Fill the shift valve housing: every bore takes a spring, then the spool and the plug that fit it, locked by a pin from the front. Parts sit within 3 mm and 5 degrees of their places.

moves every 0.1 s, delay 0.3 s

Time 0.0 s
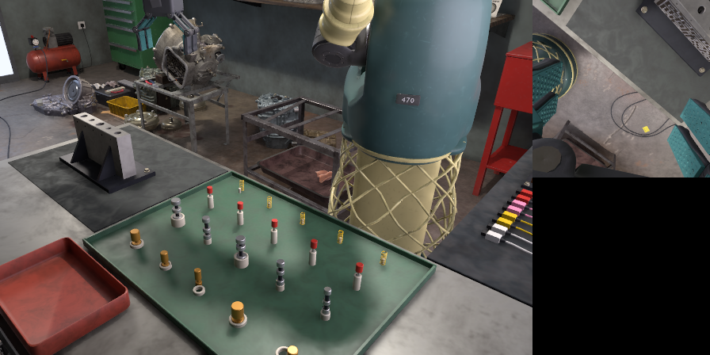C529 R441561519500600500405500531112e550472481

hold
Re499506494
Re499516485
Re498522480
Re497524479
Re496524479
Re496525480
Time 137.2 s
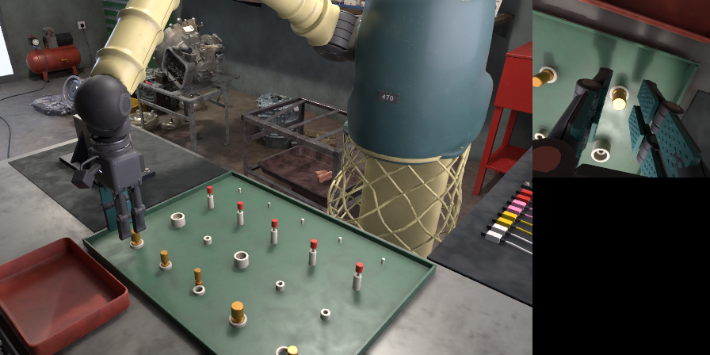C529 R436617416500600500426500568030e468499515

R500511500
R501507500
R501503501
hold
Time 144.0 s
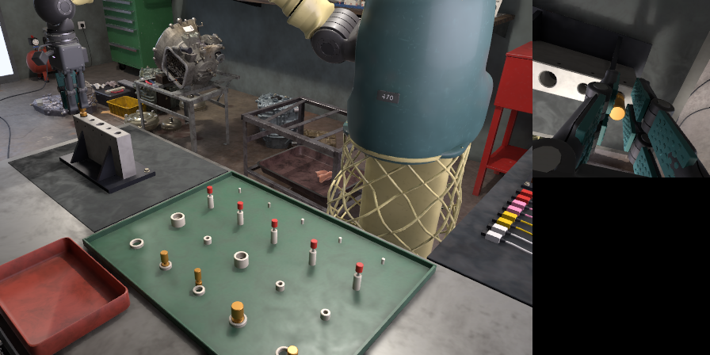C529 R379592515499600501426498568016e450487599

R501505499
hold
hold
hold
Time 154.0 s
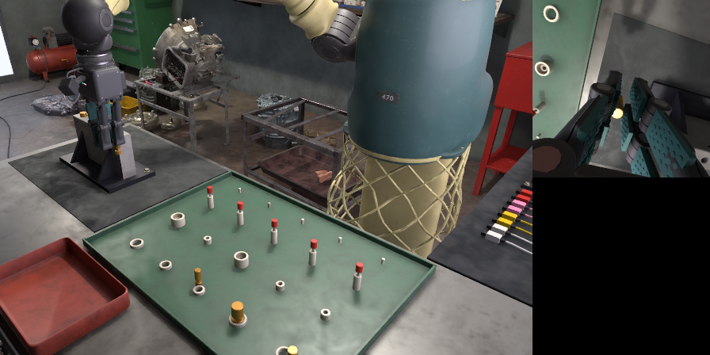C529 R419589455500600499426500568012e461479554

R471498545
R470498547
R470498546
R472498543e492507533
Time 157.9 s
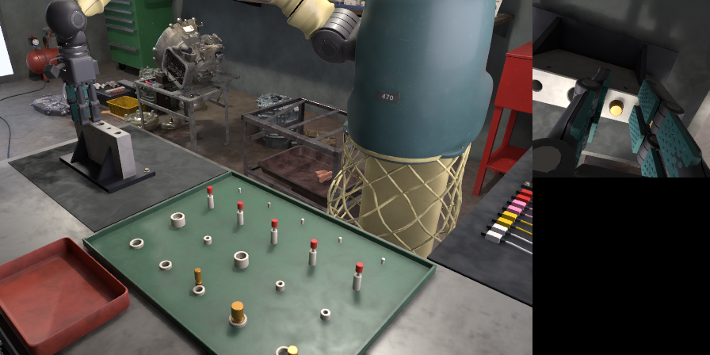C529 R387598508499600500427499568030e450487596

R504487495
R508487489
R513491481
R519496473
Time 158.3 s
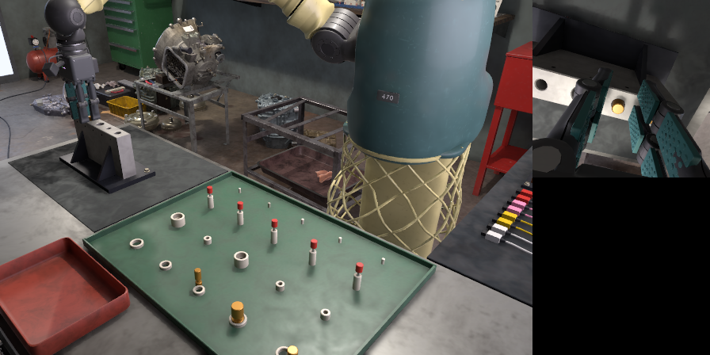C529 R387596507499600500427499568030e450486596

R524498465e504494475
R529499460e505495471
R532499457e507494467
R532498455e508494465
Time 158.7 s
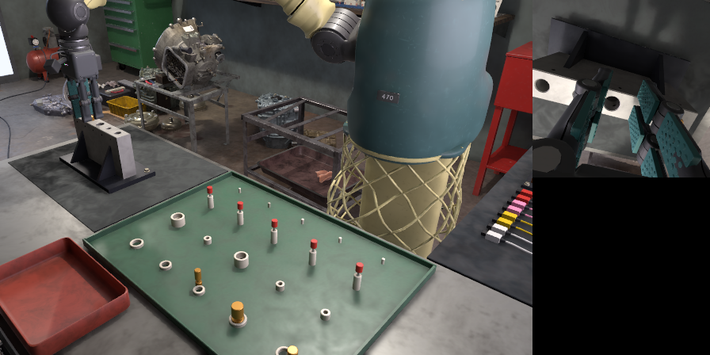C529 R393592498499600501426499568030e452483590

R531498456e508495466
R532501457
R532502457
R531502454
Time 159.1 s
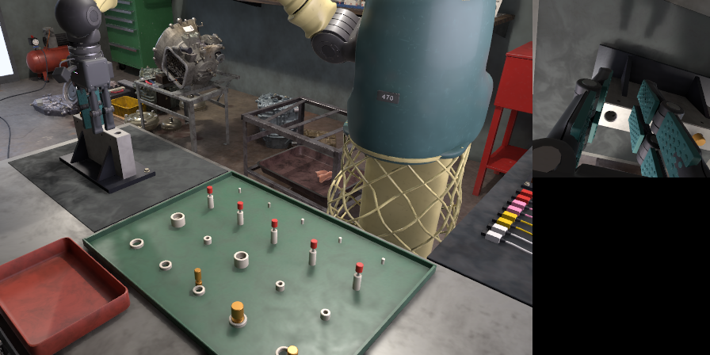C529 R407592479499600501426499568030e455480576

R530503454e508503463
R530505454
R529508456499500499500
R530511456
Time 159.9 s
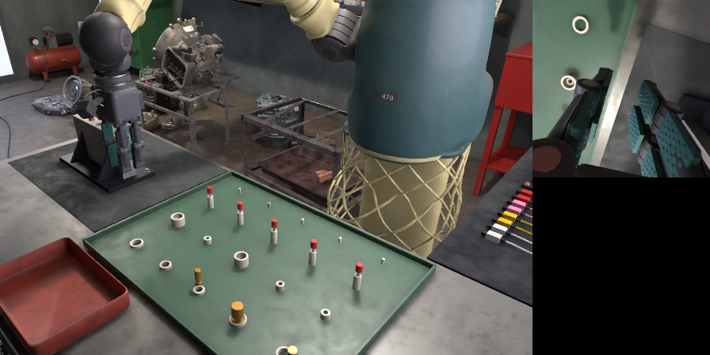C529 R433597440500600501427499568030e465481542

R529511460e514512466
R532511458e516514465
R532512458
R530512459
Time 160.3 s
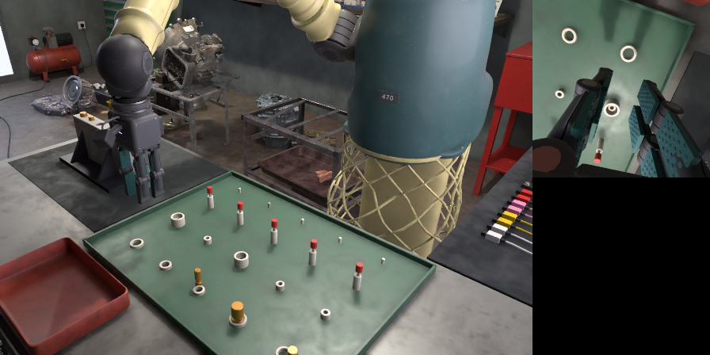C529 R446603422500600501426499568030e471486525

R527511461
R527508464
R523509469
R518513474e508518480
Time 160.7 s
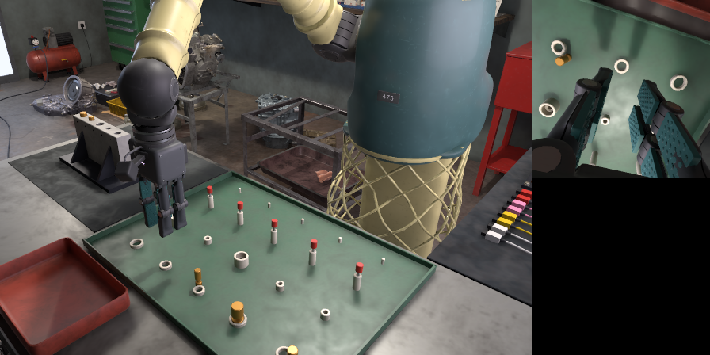C529 R459608403500600501426499568030e479493509

R512516481e504518484
R508514487
R506509493
R504503497
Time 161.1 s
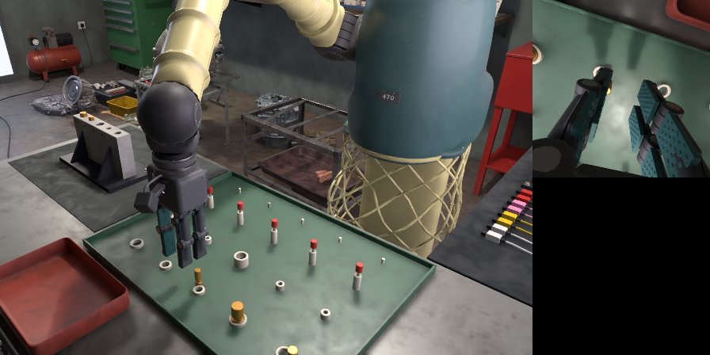C529 R468613391500600501427499568030e485501497

hold
R499500501
R499500501
hold
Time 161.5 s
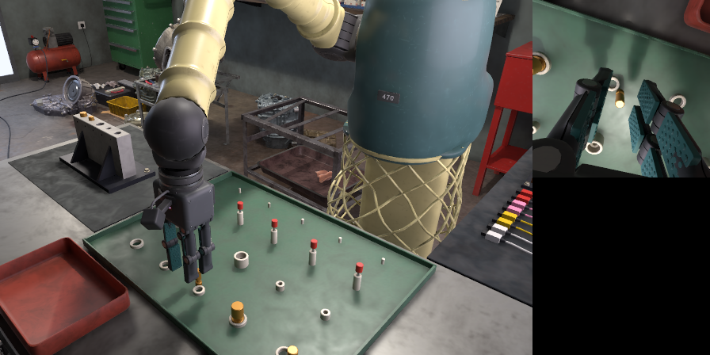C529 R471616388500600500426500568030e487504494

hold
R499500501
hold
hold
hold
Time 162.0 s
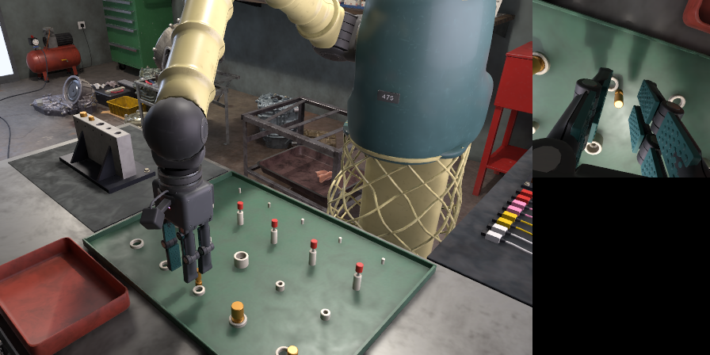C529 R470617388500600500426500568030e487504494

R501505500
R501511500
R500512500
R500510500
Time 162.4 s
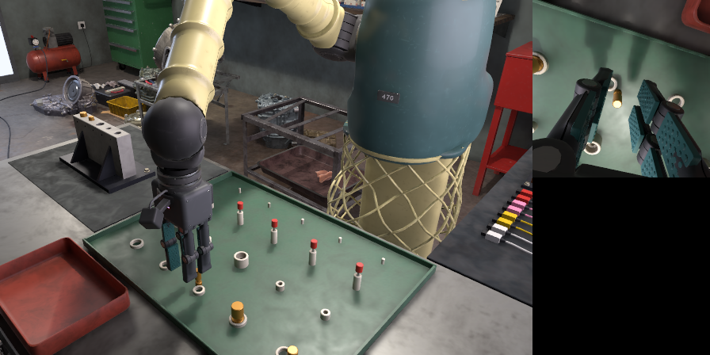C529 R470617388500600500426500568030e487504494

R500505501
R501503501
hold
hold
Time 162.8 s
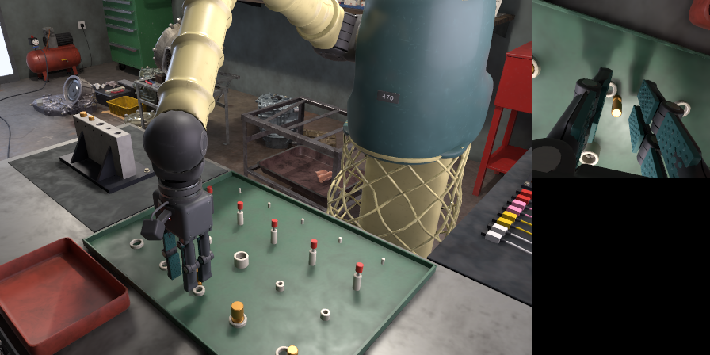C529 R470622388500600500426500568030e486506493

R500499500500500500470
R501500500
hold
hold
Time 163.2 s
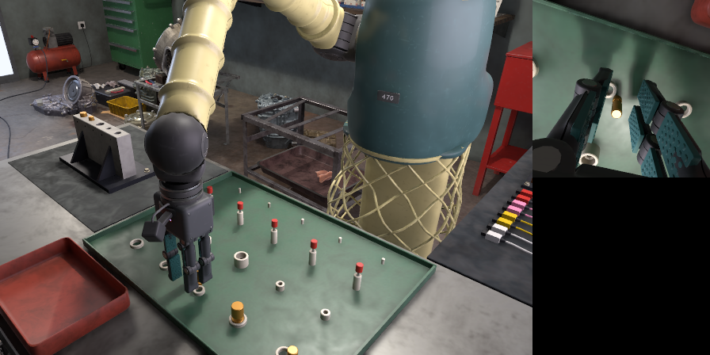C529 R470622388500600500426500568030e486507493

R500500500
R501496501
R501490501
R500482500
R500476500
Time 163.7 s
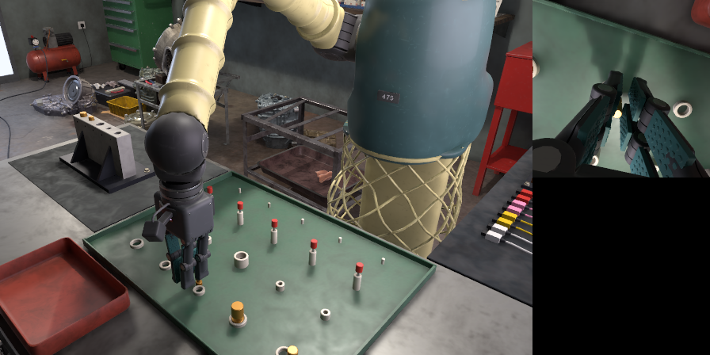C529 R470622388500600500426500568010e486507493

R500477500
R501481499
R501486499
R500492501
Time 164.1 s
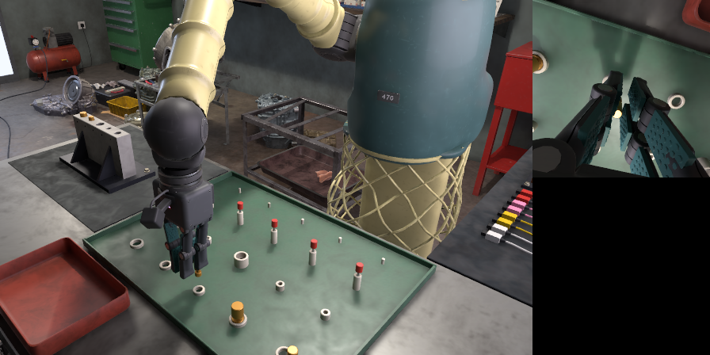C529 R470615388500600500426500568010e487503494

R500496501
hold
hold
hold
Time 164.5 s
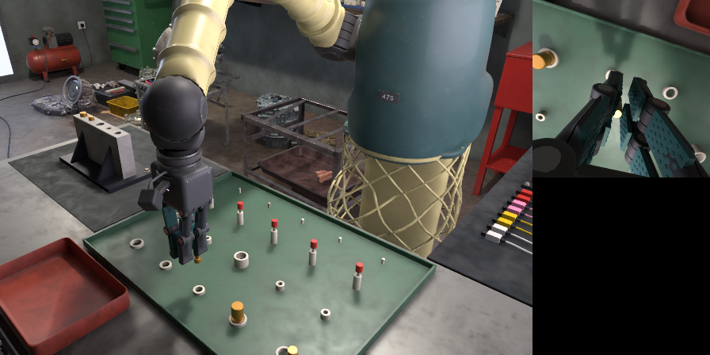C529 R470609388500600500426500568010e488500496

R498500504
R495499509e492497508
R489498517
R482496524
R478493533
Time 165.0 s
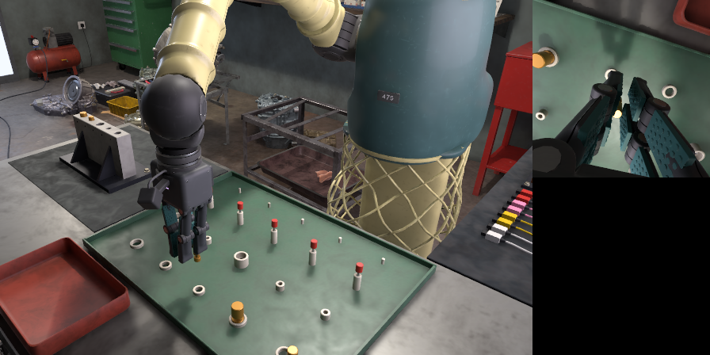C529 R470609389500600500426500568010e488499496

R475490539
R473487543
R474487543e480483537
R473487543
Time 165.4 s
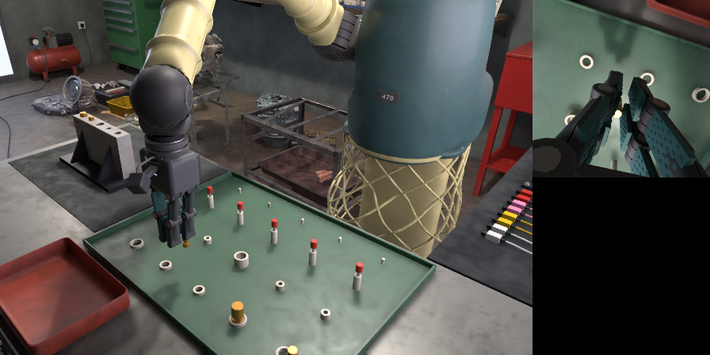C529 R463608399500600500426500568010e482494505

R472487542
R473485541
R473484542
R473484543e486488541
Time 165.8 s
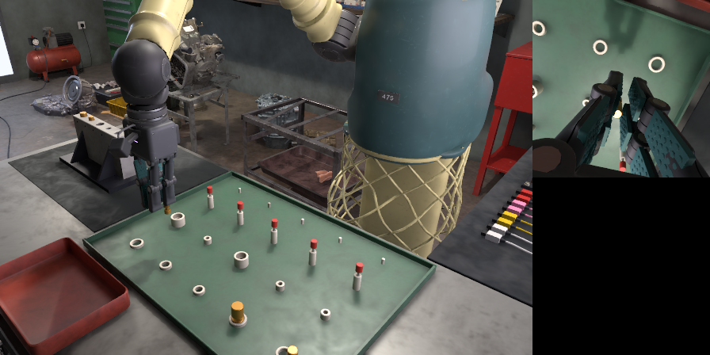C529 R451602418500600500426500568010e474486521

R473485544e485490542
R473484544
R473484542
R474486541
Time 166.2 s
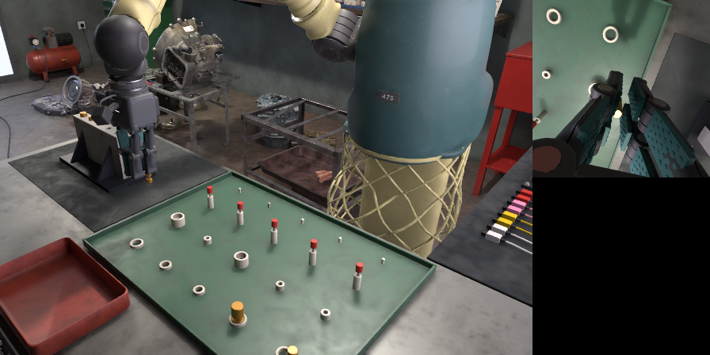C529 R439596436500600499426500568010e468480538

R473489542e491497539
R472492542e489500539
R470495542
R471497541
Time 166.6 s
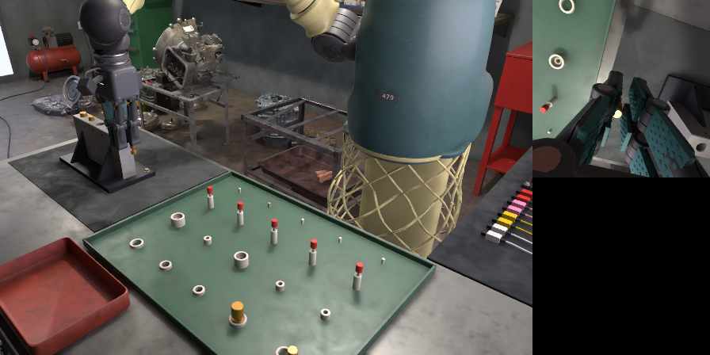C529 R427589455500600500426500568010e464476556

R474499541
R477499538e493504532
R478498533
R481500527
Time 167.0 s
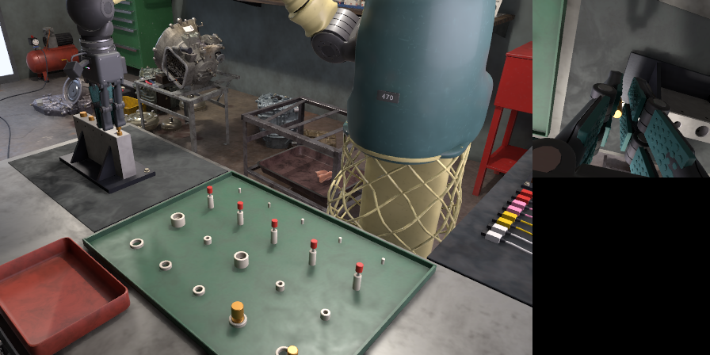C529 R414587474500600500426500568010e459476573

R486501521
R491503515
R495503509
hold
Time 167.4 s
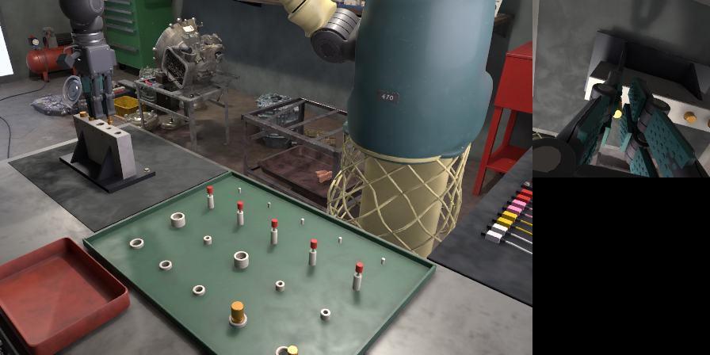C529 R405587489500600500426500568010e456478585

R500500500
hold
hold
hold
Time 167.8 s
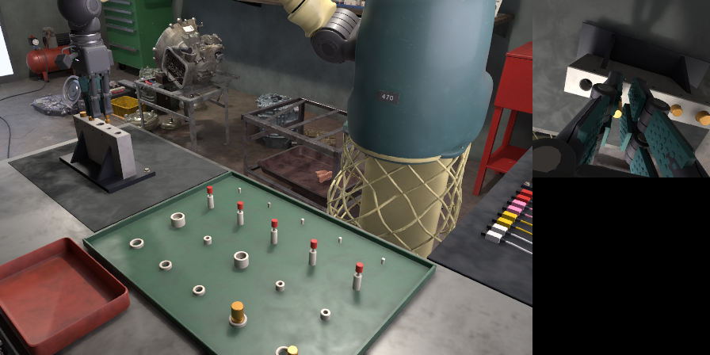C529 R402589493500600500426500568010e456479588

R501504499
R501509498
R501510497e496504496
R501509498e497504498
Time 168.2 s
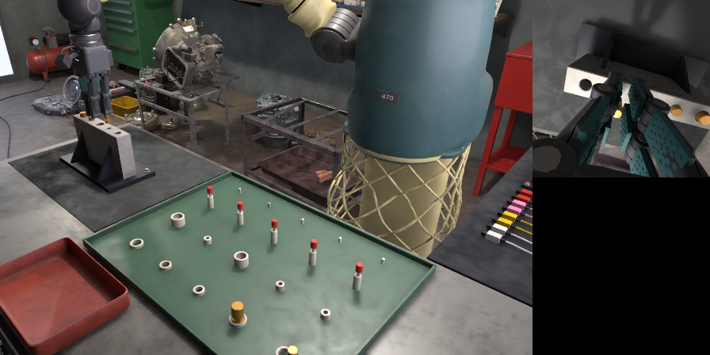C529 R402589493500600500426500568010e456479588

R501512501500500501500e497505498
R501516501
R501514499500500500500
R501507500
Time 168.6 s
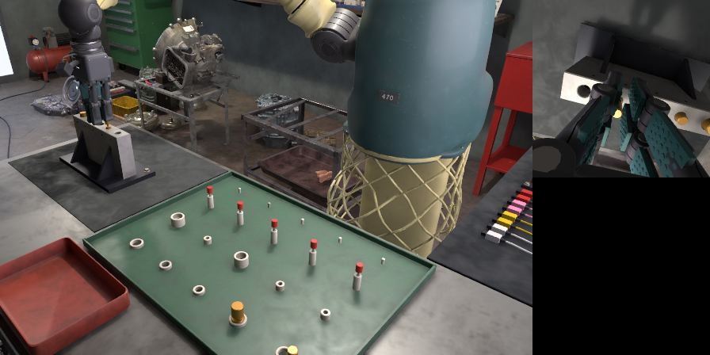C529 R402593493500600501426499568010e455480586

hold
R501500501
hold
R500500500
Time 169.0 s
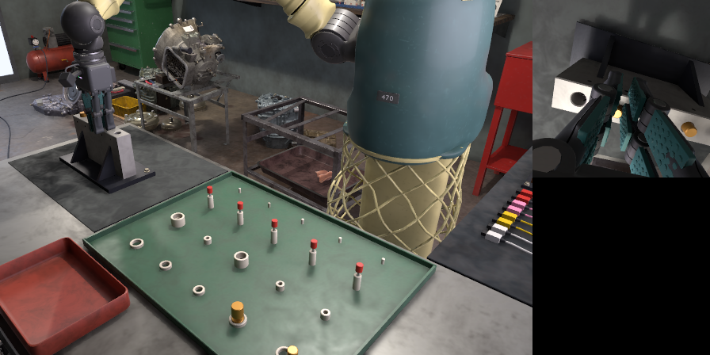C529 R402598493499600501426499568010e453482585

R500500500500500500520
hold
hold
hold
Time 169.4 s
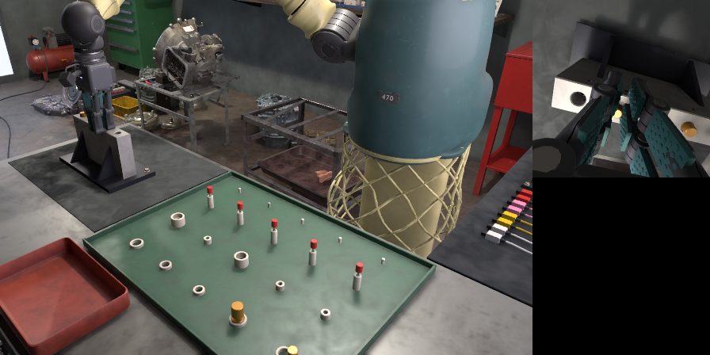C529 R402598493499600500426499568010e453482585

R501499500
R501494499
R501488498
R506486493
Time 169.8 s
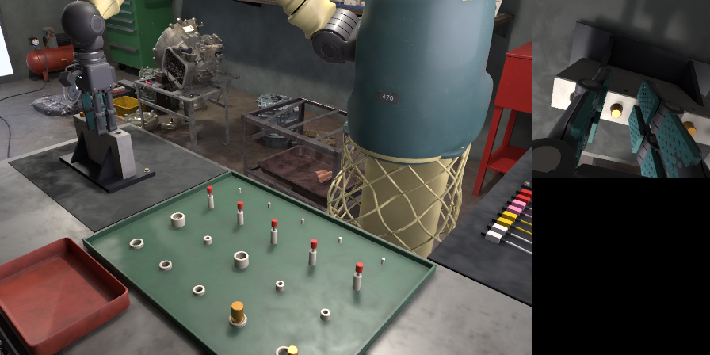C529 R402598493499600500426499568030e453482585

R512488486
R518493475e504495482
R524497466e504496475
R529499460e507496467
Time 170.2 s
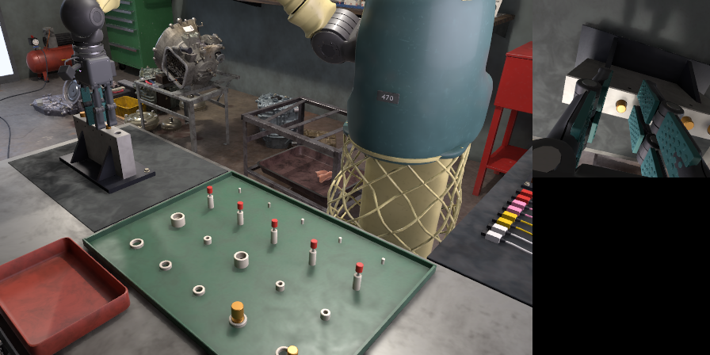C529 R403593491499600500426499568030e455480585

R532500456e510496463
R534500454e510497462
R534501455
R532503455
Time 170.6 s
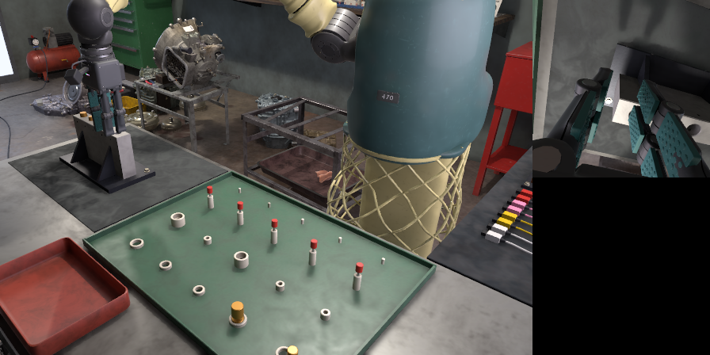C529 R414592476499600501426499568030e457478574

R531505454
R532507453e510506460
R530508453
R528509455
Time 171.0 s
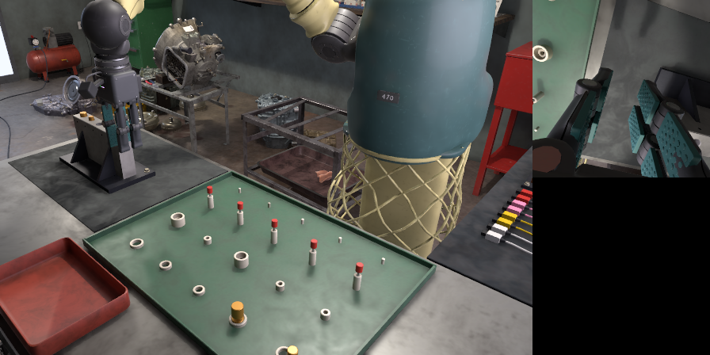C529 R428593456499600501426499568030e463476557

R528509456
R529510457e512512464
R531510457
R530510456499500499500
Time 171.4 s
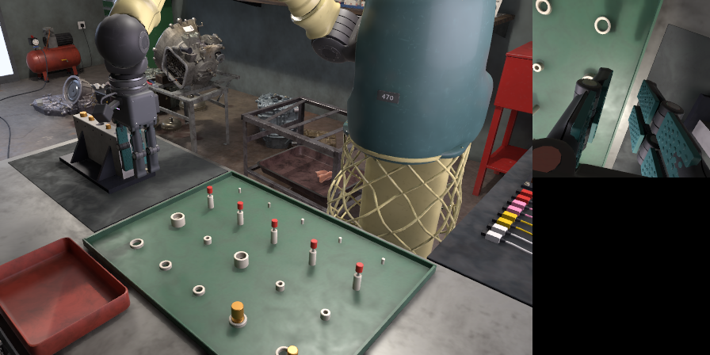C529 R441597436499600501426499568030e468479538

R530510454
R530510455
R531510455e518519463
R532509456e518520465
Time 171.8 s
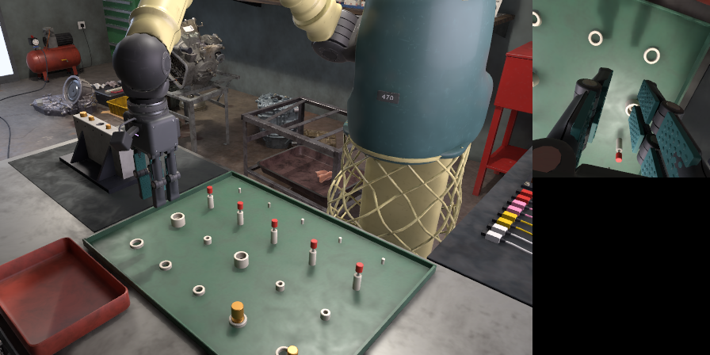C529 R454602416500600501426500568030e475485521

R533509456e520521465
R532509456e522522466
R531509457e523524467
R529507460e522524470
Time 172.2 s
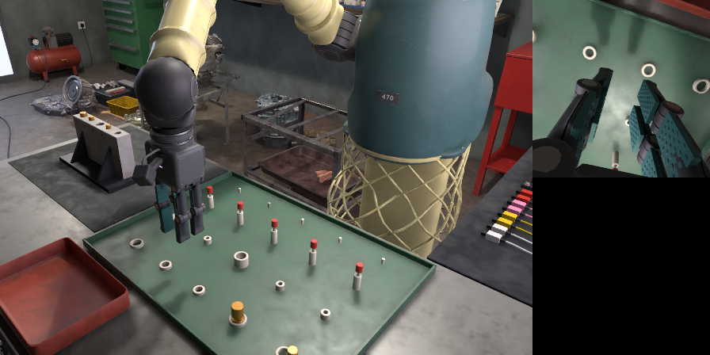C529 R468606397500600501426500568030e483493505

R526505464e520523473
R521509470
R517515477
R512517484
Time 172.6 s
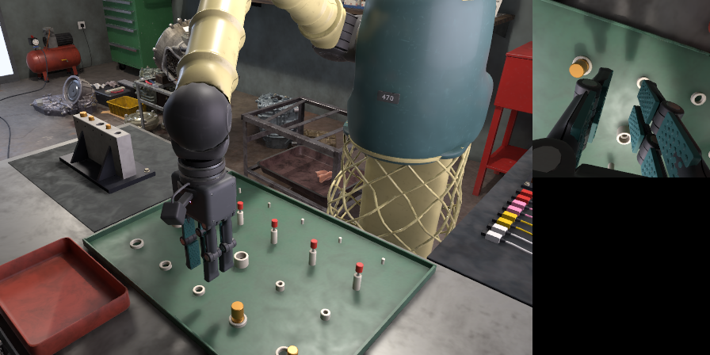C529 R481609378500600501426500568030e493504490

R508514489
R504507495
hold
hold
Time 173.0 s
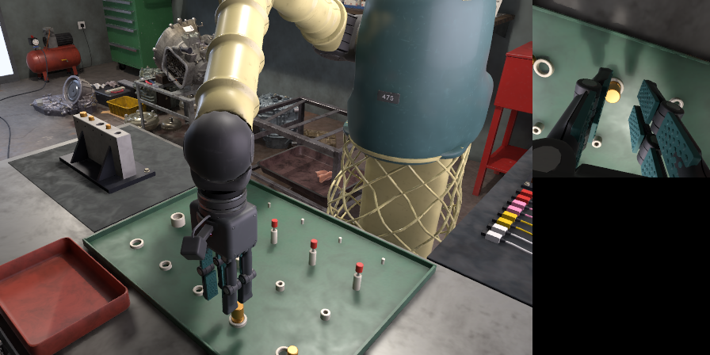C529 R488616369500600501426500568030e500513481

R499500501
hold
hold
R501505499
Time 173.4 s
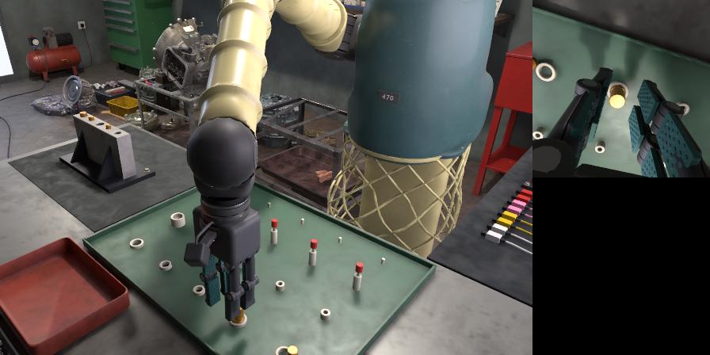C529 R488617368500600500426500568030e500515480

R501510498
R500513499
R499511500
R500506501
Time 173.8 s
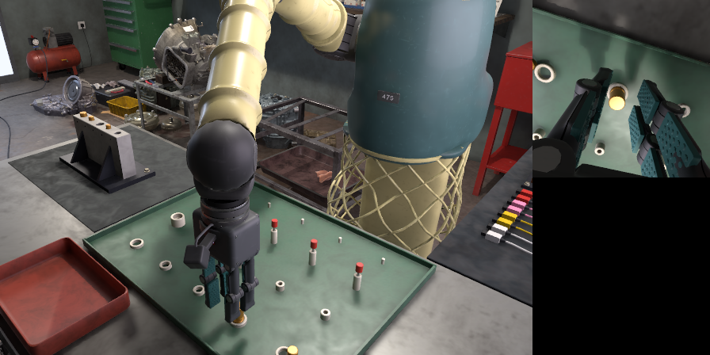C529 R488618368500600500426500568030e500516480

R501502500
hold
R500500500500500500480
hold
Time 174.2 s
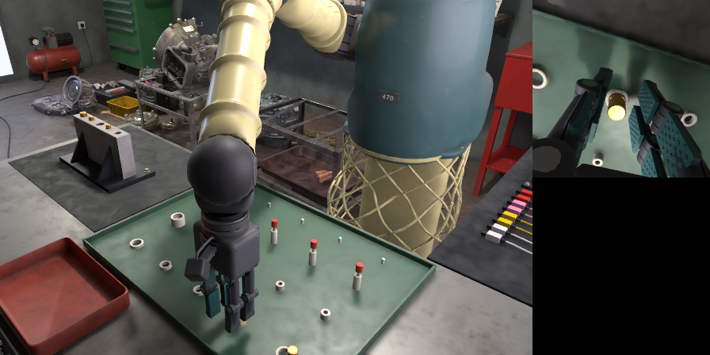C529 R488622368500600500426500568030e500518479

R500500500
hold
R500499500
R500495500500500500492
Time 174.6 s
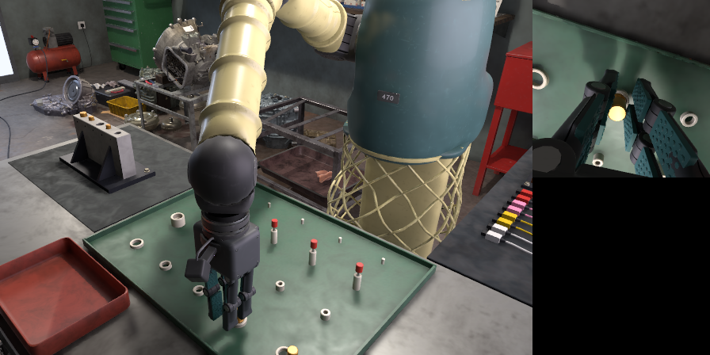C529 R488622368500600500426500568018e500518479

R500490500
R501482500
R501476500
R500476500
R500481501
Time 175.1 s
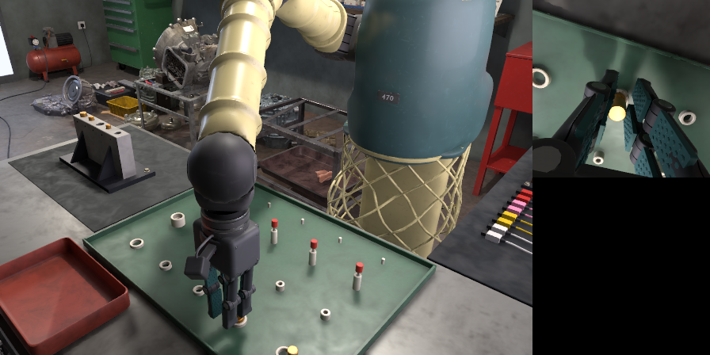C529 R488620368500600500426500568018e500517479

R500487500
R500492500
R501496500
hold
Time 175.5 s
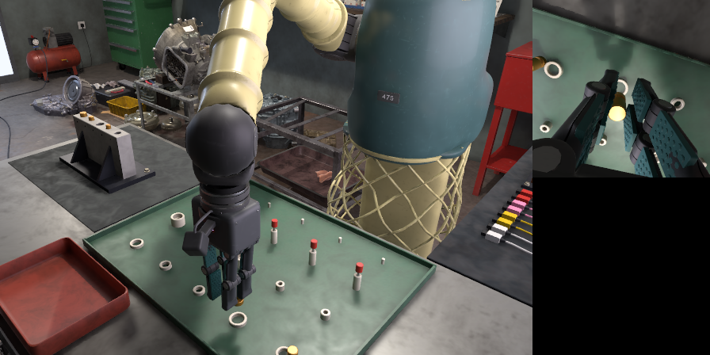C529 R488611368500600500426500568018e501513481

hold
R500500500
Re496502501
R497500504
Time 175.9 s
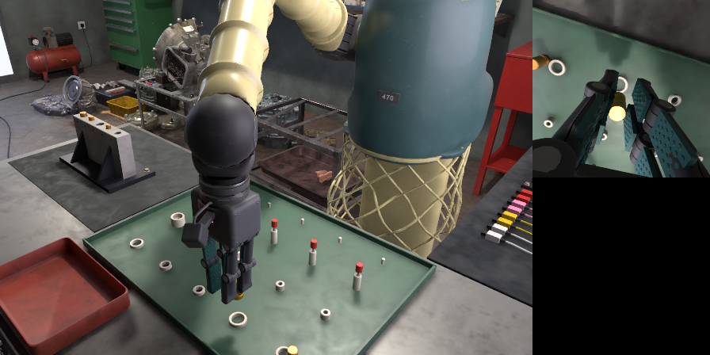C529 R489609368500600500426500568018e502512481

R493499509
R489498518
R484497526
R477494534
R472492539
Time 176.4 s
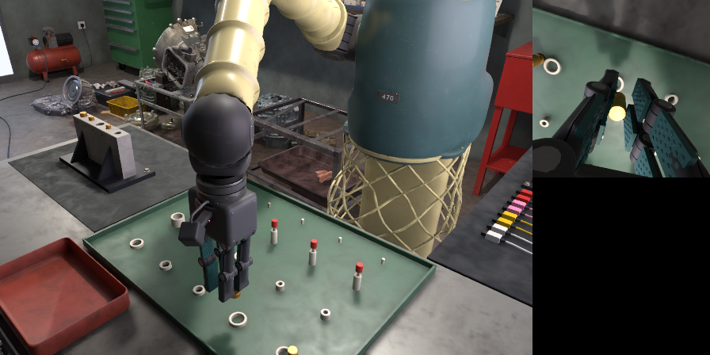C529 R487609370500600500426500568018e499511482

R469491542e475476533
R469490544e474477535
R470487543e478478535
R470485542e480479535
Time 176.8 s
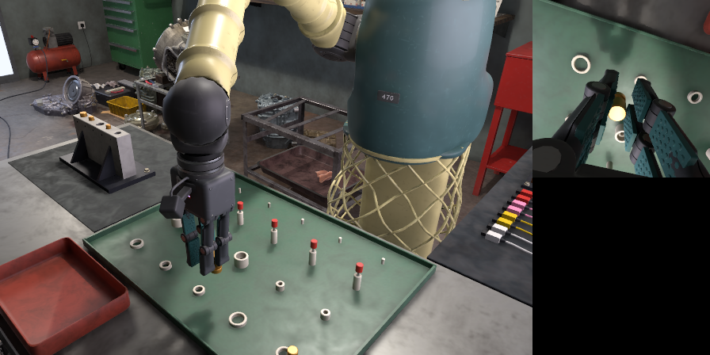C529 R477607383500600500426500568018e492500493

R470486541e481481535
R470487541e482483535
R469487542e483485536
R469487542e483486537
